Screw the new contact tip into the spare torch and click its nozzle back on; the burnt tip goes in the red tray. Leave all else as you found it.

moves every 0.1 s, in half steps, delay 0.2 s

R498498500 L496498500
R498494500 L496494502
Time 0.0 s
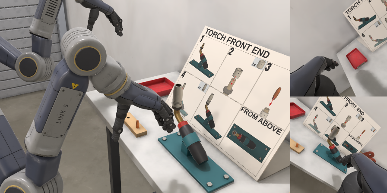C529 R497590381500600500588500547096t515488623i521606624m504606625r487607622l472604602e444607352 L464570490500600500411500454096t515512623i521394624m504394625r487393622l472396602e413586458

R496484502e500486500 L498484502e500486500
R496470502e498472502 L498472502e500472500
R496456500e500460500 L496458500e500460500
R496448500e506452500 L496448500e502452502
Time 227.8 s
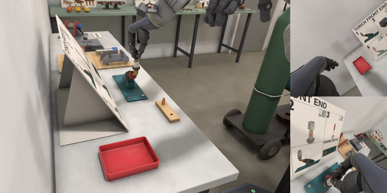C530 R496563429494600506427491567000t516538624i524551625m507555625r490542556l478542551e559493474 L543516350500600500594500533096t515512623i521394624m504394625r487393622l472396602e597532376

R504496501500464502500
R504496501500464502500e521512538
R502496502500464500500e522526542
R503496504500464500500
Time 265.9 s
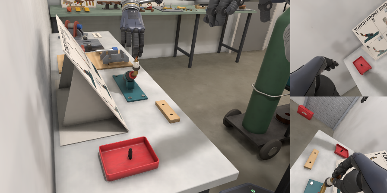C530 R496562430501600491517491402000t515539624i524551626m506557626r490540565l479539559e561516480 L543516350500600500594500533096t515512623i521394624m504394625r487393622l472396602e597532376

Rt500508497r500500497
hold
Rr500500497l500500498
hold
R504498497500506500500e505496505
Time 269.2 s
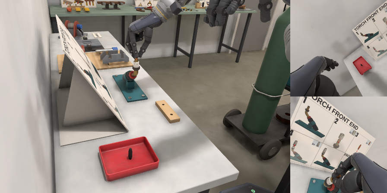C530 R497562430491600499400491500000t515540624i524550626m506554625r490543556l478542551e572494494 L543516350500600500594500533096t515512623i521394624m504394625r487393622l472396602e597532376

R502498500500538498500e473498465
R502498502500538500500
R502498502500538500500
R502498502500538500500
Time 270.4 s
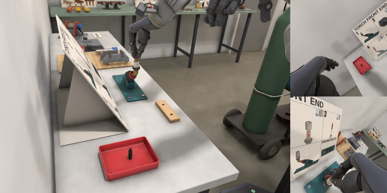C530 R497562429493600507433491573000t515539624i524549625m506554625r490543556l478542551e558497473 L543516350500600500594500533096t515512623i521394624m504394625r487393622l472396602e598532376

R503498504502538500500
R503498504502536498500
R502498502500536498500e489508461
R504498501500530500500
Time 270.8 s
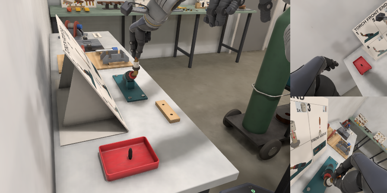C530 R496562429495600508453491588000t515539624i524549625m506554625r490543556l478542551e555499465 L543516350500600500594500533096t515512623i521394624m504394625r487393622l472396602e597532376

R504498503500520500500
R504498503500512498500
hold
hold
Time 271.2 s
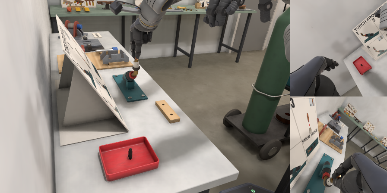C530 R496562429496600509472491596000t515539624i524549625m506554625r490543556l478542551e553501459 L543516350500600500594500533096t515512623i521394624m504394625r487393622l472396602e598532376

Rt501511496
Rt501506497i499500499m500499499r500499502l500499501
Rt501497499i501510501m501506500r500498506l501499503
Rt500491500i501514501m501510501r500498505l501498507
Rt500490501i501515501m501510501r500498507
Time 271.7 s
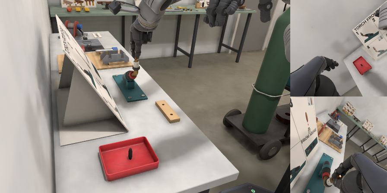C530 R496562429497600509474491596000t515539624i524550625m506554625r490542557l478541552e553501459 L543516350500600500594500533096t515512623i521394624m504394625r487393622l472396602e598532376

Rt500492501i499509500r500499505
Rt500497500i499503499m500502500r500499503l500500502
Rr500500502l500500502
Rt500501500
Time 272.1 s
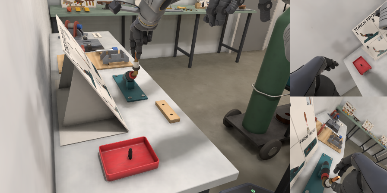C530 R496562430497600509475491596020t515529625i525564626m507564625r490540564l479539558e553501459 L543516351500600500594500533096t515512623i521394624m504394625r487393622l472396602e598532376

hold
R504498499500498500500
R504498499500492500500
R504498499500484500500
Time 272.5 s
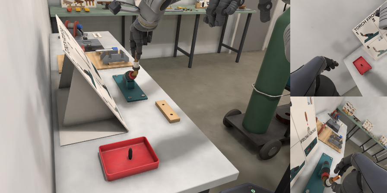C530 R496562429498600509474491596021t515529625i524564625m507565625r490540566l479539560e553501459 L543516350500600500594500533096t515512623i521394624m504394625r487393622l472396602e598532376

R504498499500474500500
R504498497500468500500
R506496497500464500500e510486529
R506498497500464500500
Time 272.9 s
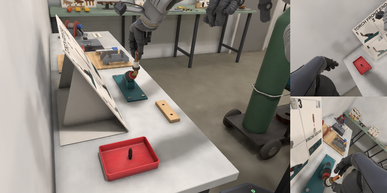C530 R496562429496600508460491591020t515529625i524564625m507565625r490540566l479539560e554500462 L543516350500600500594500533096t515512623i521394624m504394625r487393622l472396602e597532376

R504498499500464502500
R502498500500464502500
R504498499500464500500e514490530
R504498501500464500500
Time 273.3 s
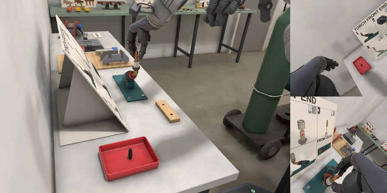C530 R497562429494600507439491579020t515529625i524564625m507565625r490540566l479539560e556498470 L543516350500600500594500533096t515512623i521394624m504394625r487393622l472396602e597532376

R504498501500464500500
R504496499500464500500
R504496497498464500500e518492530
R504498497498464500500
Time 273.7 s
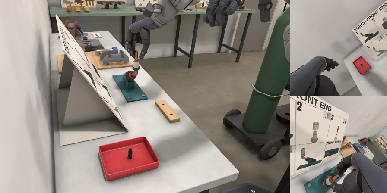C530 R497562430493600506420491559020t515529625i524564625m507565625r490540566l479539560e560496477 L543516350500600500594500533096t515512623i521394624m504394625r487393622l472396602e597532376

R504498499500464500500
R504498499500464500500
R502498500500464500500
R502498500500464500500e522502529
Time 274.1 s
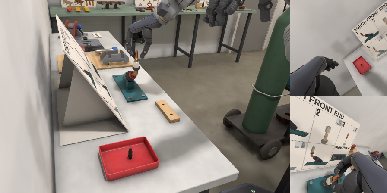C530 R497562429492600503406491532020t515529625i524564625m507565625r490540566l479539560e565494485 L543516350500600500594500533096t515512623i521394624m504394625r487393622l472396602e597532376

R502498500498464500500
R504498499498464500500e521498523
R504500501500464500500
R504500501500464500500
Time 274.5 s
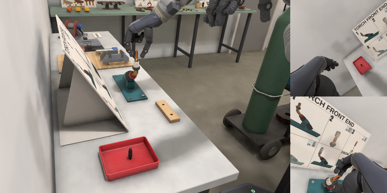C530 R497562430491600500400491505020t515529625i524564625m507565625r490540566l479539560e570495492 L543516350500600500594500533096t515512623i521394624m504394625r487393622l472396602e597532376

R502498500500464500500
R502498500500464500500
R504498499500464500500e514506514
R504498501500464500500
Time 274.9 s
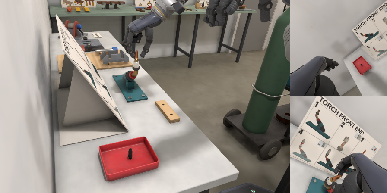C530 R497562430492600498403492477020t515529625i524564625m507565625r490540566l479539560e574495497 L543516350500600500594500533096t515512623i521394624m504394625r487393622l472396602e597532376

R504498501500464500500
R502498500500464500500e505524509
R502498500500464500500
R500498500500464502500
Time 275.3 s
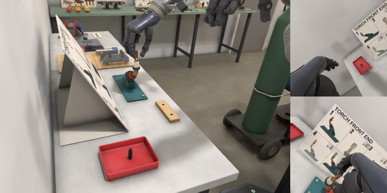C530 R497562430493600496413492452020t515529625i524564625m507565625r490540566l479539560e577498500 L543516350500600500594500533096t515512623i521394624m504394625r487393622l472396602e597532376

R502500500500464502500
R502500500500464500500
R502498500500462500500
R502498500500462500500e488532487
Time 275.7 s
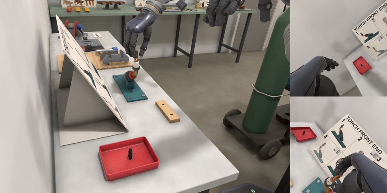C530 R497562430494600494429491430020t515529625i524564625m507565625r490540566l479539560e578506501 L543516350500600500594500533096t515512623i521394624m504394625r487393622l472396602e597532376

R502498500500464500500
R502498500502464500500
R504498497500462500500
R504498497500464500500
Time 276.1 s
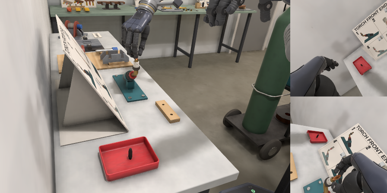C530 R497562430496600492448491415020t515529625i524564625m507565625r490540566l479539560e576513499 L543516350500600500594500533096t515512623i521394624m504394625r487393622l472396602e598532376

R502498498500464502500e474504473
R502498500500464502500
R502496500502464500500
R502496500502464500500
